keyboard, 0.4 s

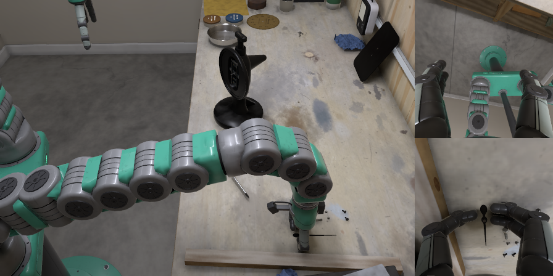R 199 845 515, 3 100 0, 2 0 100, 20, tips 0 -19 130, 12 18 130, -12 18 130. L -344 487 946, 0 100 0, 18 0 -98, 126, tips 0 75 145, 12 -74 147, -12 -74 147. Camera 845, -3 69 72, 100 4 0

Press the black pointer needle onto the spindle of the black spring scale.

R> f4 x8 thumb 0 5 -1 index 0 -5 1 middle 0 -6 0
